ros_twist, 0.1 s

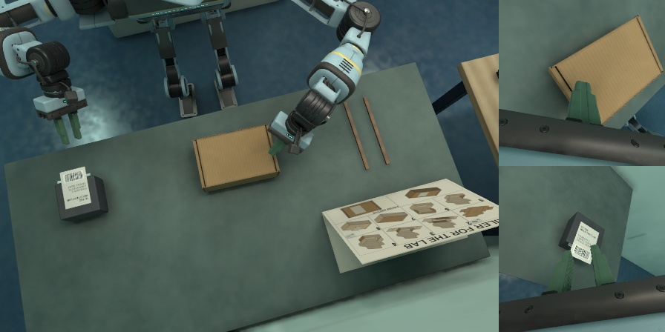R 473 -347 1027, 72 -13 -68, 46 -64 61, 26. L 599 182 944, 21 -47 -86, -68 -70 21, 0. Base. Camera 844 50 1986, -20 5 -98, 21 98 1

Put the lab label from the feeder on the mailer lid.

right_twist: {linear: {x: 0.006, y: -0.168, z: -0.044}, angular: {x: -0.48, y: -0.27, z: 0.49}}
right_gripper: {position: 0.029}
left_twist: {linear: {x: 0.000, y: 0.000, z: 0.000}, angular: {x: 0.00, y: 0.00, z: 0.00}}
left_gripper: {position: 0.000}
cmd_vel: {linear: {x: 0.000, y: 0.000}, angular: {z: 0.00}}
